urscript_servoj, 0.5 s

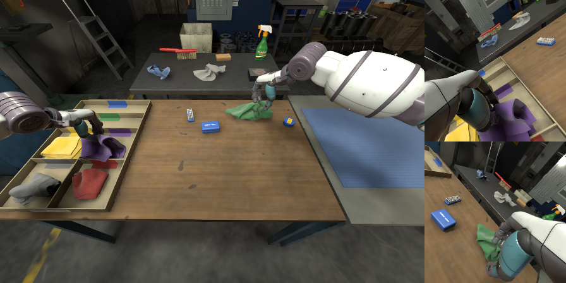R joints 98 54 -75 101 65 -59 25, 795 -219 968, 0 0 -100, 91 42 0, 44, tips 21 26 153, 30 90 154, 6 90 154. L joints 86 85 -75 116 58 -48 42, 640 476 915, 0 0 -100, -100 0 0, 4, tips 17 -47 151, 30 -70 154, 6 -73 154. Torso joints 456. Base. Head 0 50. Camera 205 0 1409, 64 0 -77, 0 -100 0
servoj([1.7139, 0.9417, -1.3098, 1.7696, 1.1386, -1.0239, 0.4377]) # right
rq_move(161) # right
set_thumb([0.021, 0.026, 0.153]) # right
set_index([0.030, 0.090, 0.154]) # right
set_middle([0.006, 0.090, 0.154]) # right
servoj([1.5010, 1.4912, -1.3010, 2.0159, 1.0054, -0.8412, 0.7292]) # left
rq_move(245) # left
set_thumb([0.017, -0.047, 0.151]) # left
set_index([0.030, -0.070, 0.154]) # left
set_middle([0.006, -0.073, 0.154]) # left
set_torso([0.456])
set_base([0.000, 0.000, 0.0000])
set_head([0.0009, 0.8794])

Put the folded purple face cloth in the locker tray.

servoj([1.7158, 0.9422, -1.3086, 1.7705, 1.1398, -1.0249, 0.4375]) # right
rq_move(160) # right
servoj([1.5736, 1.4251, -1.3984, 1.9367, 0.9863, -0.8140, 0.7314]) # left
rq_move(255) # left
set_thumb([0.024, -0.071, 0.142]) # left
set_index([0.029, -0.055, 0.147]) # left
set_middle([0.007, -0.063, 0.150]) # left
set_torso([0.455])
set_base([0.000, 0.000, -0.0001])
set_head([-0.0012, 0.8781])
